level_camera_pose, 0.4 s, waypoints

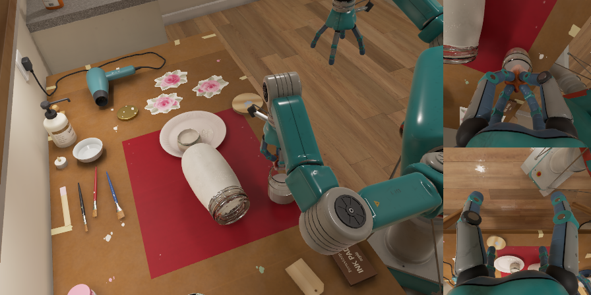R 286 620 966, 0 100 0, -42 0 -91, 126, tips 0 -73 123, 72 0 123, 0 72 123, -72 0 123. L 76 689 605, 0 100 1, 0 -1 100, 17, tips 0 15 123, 14 0 122, 0 -16 123, -15 0 122. Camera 1587, -7 72 69, 99 10 0
R572655492500600500458500409126t500500500i500500500m500500500r500500500 L519672401500600501500499600017t500500500i500500500m500500500r500500500

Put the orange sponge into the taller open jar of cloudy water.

R571655492500600500458500409126 L520674398500600500500500600005t500498499i499500499m500502499r501500500
